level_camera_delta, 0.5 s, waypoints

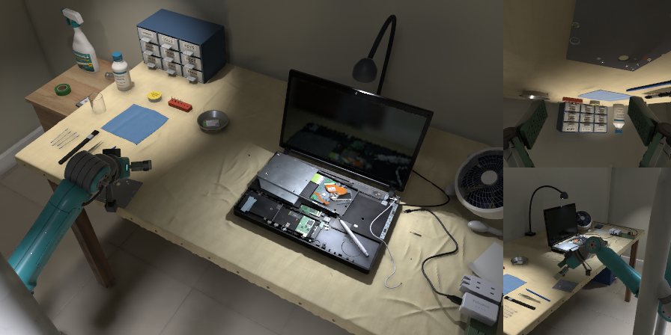R -323 823 815, 11 66 74, -99 10 6, 96. Camera 878, 0 71 70, 100 0 0

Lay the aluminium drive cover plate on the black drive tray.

R471513461524530503501
